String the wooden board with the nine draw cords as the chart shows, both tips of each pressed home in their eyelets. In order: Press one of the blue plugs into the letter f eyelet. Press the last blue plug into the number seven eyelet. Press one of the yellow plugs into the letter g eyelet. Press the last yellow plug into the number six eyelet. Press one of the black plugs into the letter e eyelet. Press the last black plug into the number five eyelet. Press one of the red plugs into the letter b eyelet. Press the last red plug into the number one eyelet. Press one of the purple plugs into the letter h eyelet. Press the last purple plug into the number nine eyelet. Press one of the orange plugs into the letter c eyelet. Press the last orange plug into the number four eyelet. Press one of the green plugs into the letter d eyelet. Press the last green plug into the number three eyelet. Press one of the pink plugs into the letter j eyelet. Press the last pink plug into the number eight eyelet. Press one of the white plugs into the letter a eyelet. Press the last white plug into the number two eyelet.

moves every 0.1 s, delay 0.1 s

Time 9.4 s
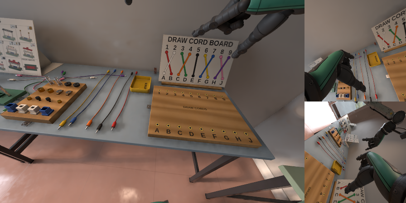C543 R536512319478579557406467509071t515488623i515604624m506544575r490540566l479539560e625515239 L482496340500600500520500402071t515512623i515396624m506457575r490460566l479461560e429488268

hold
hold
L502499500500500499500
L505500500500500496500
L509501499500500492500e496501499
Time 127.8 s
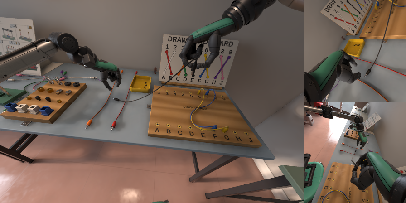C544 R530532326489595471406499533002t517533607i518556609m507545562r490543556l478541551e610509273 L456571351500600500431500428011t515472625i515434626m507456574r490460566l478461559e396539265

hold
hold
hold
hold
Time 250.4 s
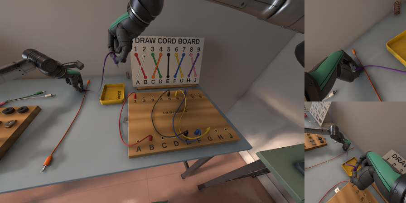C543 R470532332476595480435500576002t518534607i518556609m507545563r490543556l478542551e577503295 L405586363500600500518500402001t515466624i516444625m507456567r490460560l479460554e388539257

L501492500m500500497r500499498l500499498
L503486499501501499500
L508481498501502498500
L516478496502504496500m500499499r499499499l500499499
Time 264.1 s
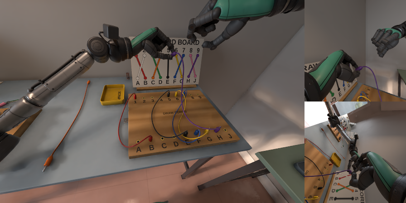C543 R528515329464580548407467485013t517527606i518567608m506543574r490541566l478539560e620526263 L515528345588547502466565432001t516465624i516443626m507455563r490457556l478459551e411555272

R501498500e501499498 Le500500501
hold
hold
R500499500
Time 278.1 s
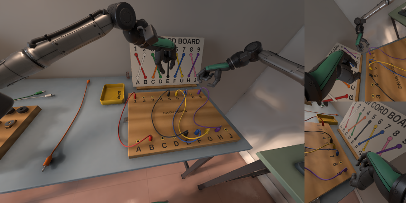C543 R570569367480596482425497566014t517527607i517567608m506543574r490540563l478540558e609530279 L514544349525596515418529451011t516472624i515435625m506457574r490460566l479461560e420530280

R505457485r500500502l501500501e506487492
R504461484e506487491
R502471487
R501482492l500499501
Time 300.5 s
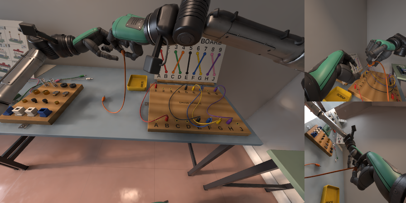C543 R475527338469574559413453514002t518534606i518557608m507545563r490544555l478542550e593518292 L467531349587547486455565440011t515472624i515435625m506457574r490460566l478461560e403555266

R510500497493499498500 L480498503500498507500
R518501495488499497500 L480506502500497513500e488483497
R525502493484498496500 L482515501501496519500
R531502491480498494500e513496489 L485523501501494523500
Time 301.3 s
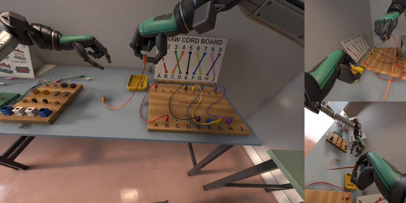C543 R494530332478595521407472526002t518534606i518557608m507545563r490544555l478542550e602517286 L452544351557582495437539433011t515472624i515435625m506457574r490460566l478461560e394545262

R535504490476497493500e504502497 L490532500501494526500
R533504490477497494500i502490493e503502498 L490531500501493525500
R529504491480497494500 L492530500501494523500
R521503494485498495500 L494528501500496519500
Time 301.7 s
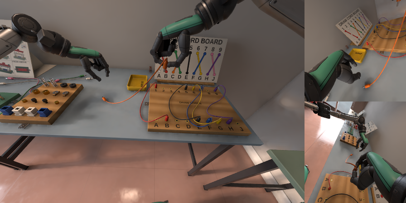C543 R510531326486598486405490528002t518534606i518557608m507545563r490544555l478542550e604518284 L446559351521598499433514427011t515472624i515435625m506457574r490460566l478461560e391540260

R514502497490499497500 L496524501500497513500
R507502498495499498500 L498518500500498507500
L499512499500499503500
hold
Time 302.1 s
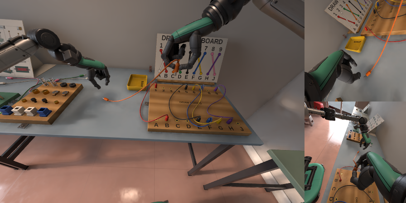C543 R517532323491595471404499527002t518534606i518557608m507545563r490544555l478542550e604519283 L443570351501600499435500424011t515472624i515435625m506457574r490460566l478461560e391540260

L500501500
R500499500
hold
hold
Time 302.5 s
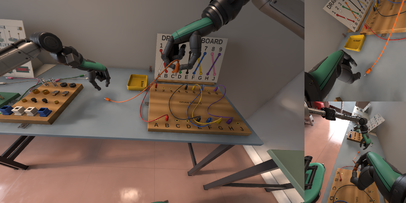C543 R517532323492595471404500526002t518534606i518557608m507545563r490544555l478542550e604519284 L443571351500600500435500424011t515472624i515435625m506457574r490460566l478461560e391541260

hold
Rt500508496
hold
hold
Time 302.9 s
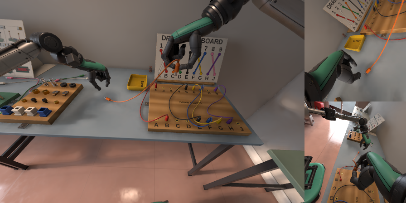C543 R517532323492595471404500526002t518534606i518557608m507545563r490544555l478542550e604519284 L443571351500600500435500424011t515472624i515435625m506457574r490460566l478461560e391541260

hold
hold
hold
hold
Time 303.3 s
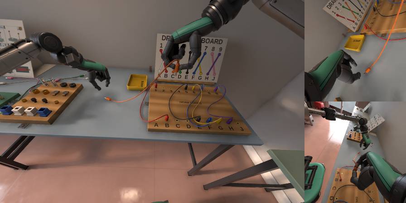C543 R517532323492595471404500526002t518534606i518557608m507545563r490544555l478542550e604519284 L443571351500600500435500424011t515472624i515435625m506457574r490460566l478461560e391541260

hold
hold
hold
hold
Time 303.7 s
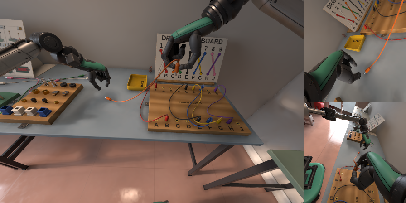C543 R517532323492595471404500526002t518534606i518557608m507545563r490544555l478542550e604519284 L443571351500600500435500424011t515472624i515435625m506457574r490460566l478461560e391541260

hold
hold
hold
hold
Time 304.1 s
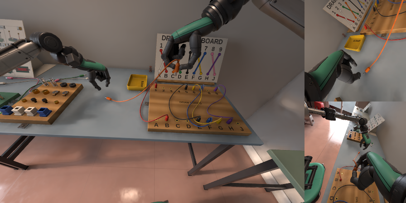C543 R517532323492595471404500526002t518534606i518557608m507545563r490544555l478542550e604519284 L443571351500600500435500424011t515472624i515435625m506457574r490460566l478461560e391541260

hold
hold
hold
hold
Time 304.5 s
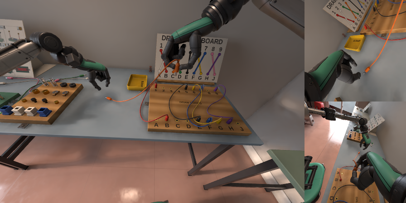C543 R517532323492595471404500526002t518534606i518557608m507545563r490544555l478542550e604519284 L443571351500600500435500424011t515472624i515435625m506457574r490460566l478461560e391541260

hold
hold
hold
hold
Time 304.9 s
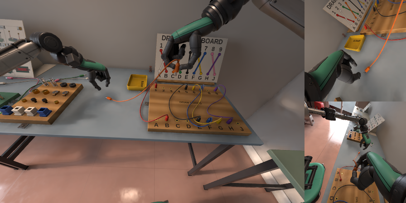C543 R517532323492595471404500526002t518534606i518557608m507545563r490544555l478542550e604519284 L443571351500600500435500424011t515472624i515435625m506457574r490460566l478461560e391541260

L500501499
L502507498500495500500
L504514497500489500500
L505522497500485500500e495504493
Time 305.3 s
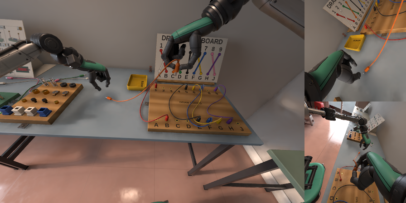C543 R517532323492595471404500526002t518534606i518557608m507545563r490544555l478542550e604519284 L444572351500600500438500422011t515472624i515435625m506457574r490460566l478461560e391541260

L506527496501483500500e496505493
L504524497501487500500e497506495
L503518498500493500500
L501513500
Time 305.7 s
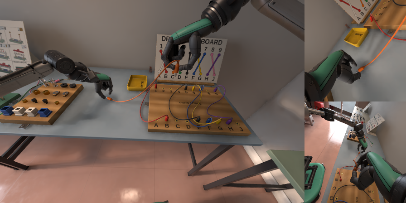C543 R517533323492595471404500526002t518534606i518557608m507545563r490544555l478542550e604519284 L446583350500600500456500410011t515472624i515435625m506457574r490460566l478461560e389544257

L500508500
hold
Lt500498500i500502500
L500500500t500496500i500504500
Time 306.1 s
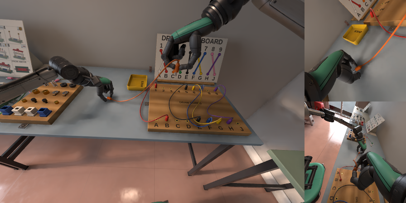C543 R517532323492595471404500526002t518534606i518557608m507545563r490544555l478542550e604519284 L446587349500600500458500409011t515472624i515435625m506457574r490460566l478461560e389545257

Lt500496500
R500500500 Lt500496500i501504500
Lt500496500i501504500
Lt500496500i501504500
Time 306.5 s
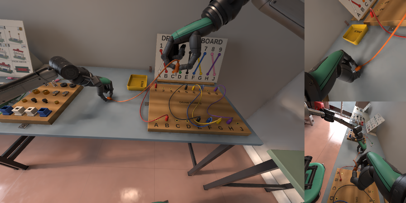C543 R517532323492595471404500526002t518534606i518557608m507545563r490544555l478542550e604519284 L446587349500600500458500409005t515468624i515438625m506457574r490460566l478461560e390545257

Lt500496500i500504500
Lt500499500i499500500
Lt500495498i500504498l501500499
Lt501491497i502509497m500500497r500500497l501500497
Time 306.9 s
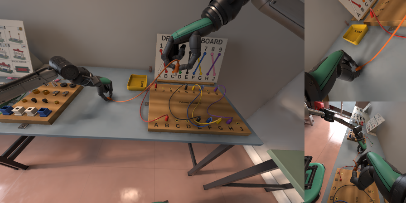C543 R517532323492595471404500526002t518534606i518557608m507545563r490544555l478542550e604519284 L446586349500600500458500409002t515466625i516441626m506457574r490460566l478461560e390545257

Lt501489496i502511496
Lm500500497r500500497l501500497
Lm500500497r500500497l501500498
Lm500500497l501500498
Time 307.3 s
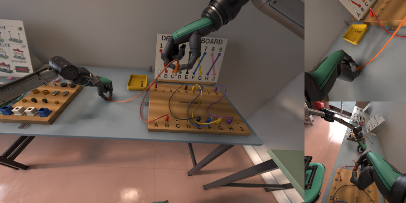C543 R517532323492595471404500526002t518534606i518557608m507545563r490544555l478542550e604519284 L446587349500600500458500409000t515465624i516442625m506457571r490460563l479461557e390545257

Lm500500497r500500497l500500498
hold
L500497500m500500497r500499497l500500498
L500492499
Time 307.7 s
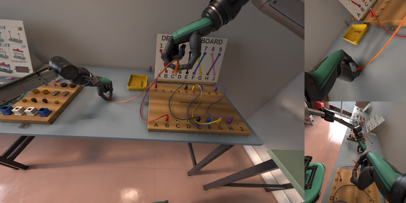C543 R517532323492595471404500526002t518534606i518557608m507545563r490544555l478542550e604519284 L446587349500600500458500409000t515465624i516442625m507456568r490460559l479461554e390545257

Rt499508497i502489493 L502486499500500498500m500500497l500499498
L504480499501501497500
L508474497501503493500m500499498r500499499l500499499
L512470495501506489500
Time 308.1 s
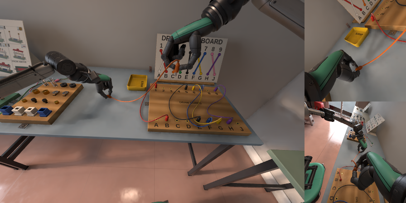C543 R517532323492595471404500526002t517534607i518557608m507545563r490544555l478542550e604519284 L447581349502600500458501409001t515465624i516442625m507456564r490460557l479460552e389544257

L517468494502508484500
R500500500500501500500 L521466493502509481500r499499499l500499499
R502504499500503500500 L523465492502510479500
R505510498500506501500 L524466492502510478500e501505499
